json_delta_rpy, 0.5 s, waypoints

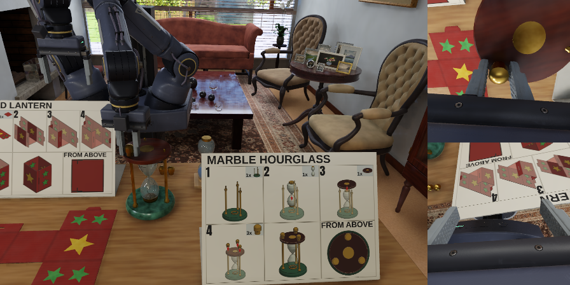R 349 -94 348, 0 0 -100, 0 -100 0, 110. L 511 113 211, 0 0 -100, 7 100 0, 28. Base. Camera 1221 332 615, -89 0 -46, -2 100 3

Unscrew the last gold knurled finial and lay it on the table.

{"right": {"position": {"x": 0.0, "y": -0.2, "z": 0.0}}, "left": {"position": {"x": 0.0, "y": -0.3, "z": -0.1}, "rotation": {"roll": 0.0, "pitch": 0.2, "yaw": -2.3}, "grip": 0.32}, "base": {"forward": 0.1, "left": 0.0, "turn_left": 0.0}}
